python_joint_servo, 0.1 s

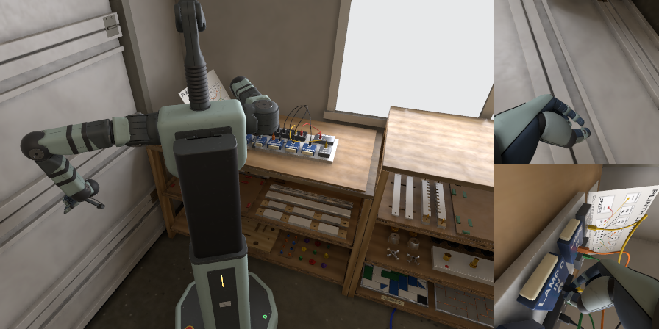R joints 95 -9 -17 83 7 43 -31, 616 -305 81, 43 -61 -66, 83 55 3, 0, tips 12 30 104, 13 48 106, 5 38 53, -8 36 47. L joints 53 102 42 118 -52 56 -140, 167 595 96, -24 71 -66, -96 -26 8, 1, tips 13 -29 105, 13 -49 106, 5 -36 62, -8 -33 55. Torso joints 841. Base. Camera -914 3 996, 80 -12 -58, -17 -99 -3
right.servo_j([1.654, -0.151, -0.303, 1.454, 0.120, 0.755, -0.545])
right.gripper.move(0.000)
right.move_thumb(0.012, 0.030, 0.104)
right.move_index(0.013, 0.048, 0.106)
right.move_middle(0.005, 0.038, 0.053)
right.move_ring(-0.008, 0.036, 0.047)
left.servo_j([0.918, 1.787, 0.739, 2.065, -0.904, 0.975, -2.451])
left.gripper.move(0.001)
left.move_thumb(0.013, -0.029, 0.105)
left.move_index(0.013, -0.049, 0.106)
left.move_middle(0.005, -0.036, 0.062)
left.move_ring(-0.008, -0.033, 0.055)
torso.move(0.841)
base.move(0.000, 0.000, 0.000)

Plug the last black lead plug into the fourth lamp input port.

right.servo_j([1.641, -0.149, -0.299, 1.442, 0.124, 0.751, -0.545])
right.move_thumb(0.017, 0.058, 0.090)
right.move_index(0.020, 0.018, 0.088)
left.servo_j([0.919, 1.788, 0.741, 2.068, -0.903, 0.977, -2.453])
left.move_thumb(0.013, -0.029, 0.104)
left.move_index(0.014, -0.050, 0.106)
left.move_ring(-0.008, -0.034, 0.055)
